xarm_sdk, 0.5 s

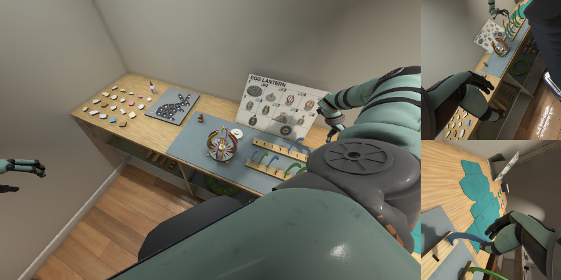R 139 -697 160, -32 30 -90, -74 -67 4, 16, tips 12 25 105, 18 53 106, 3 54 106. L 383 365 335, 0 -2 -100, -34 94 -2, 46, tips 12 -10 104, 18 -69 106, 3 -69 106. Base. Head -25 55. Camera 57 -31 710, 52 -24 -82, -42 -91 0
right.set_servo_cartesian([138.8, -696.7, 160.4, 177.4, 25.6, -49.3])
right.set_gripper_position(173)
right.move_thumb(12.4, 24.5, 105.1)
right.move_index(17.7, 53.3, 105.5)
right.move_middle(3.4, 53.7, 105.8)
left.set_servo_cartesian([382.8, 365.0, 334.5, -179.1, -0.2, -160.0])
left.set_gripper_position(486)
left.move_thumb(12.4, -10.1, 104.5)
left.move_index(17.8, -68.7, 105.7)
left.move_middle(2.9, -68.8, 105.5)
base.move(0.0, 0.0, 0.0)
head.move(-25.1, 54.9)

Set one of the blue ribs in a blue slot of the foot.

right.set_servo_cartesian([134.0, -691.8, 147.0, 177.4, 25.4, -49.1])
right.set_gripper_position(0)
right.move_thumb(12.5, 36.1, 104.2)
right.move_index(17.7, 42.6, 105.1)
right.move_middle(3.4, 42.1, 105.3)
left.set_servo_cartesian([382.7, 364.9, 334.6, -179.0, -0.2, -160.0])
left.set_gripper_position(488)
left.move_thumb(12.6, -9.6, 104.4)
left.move_index(17.7, -68.9, 105.7)
left.move_middle(3.0, -68.9, 105.5)
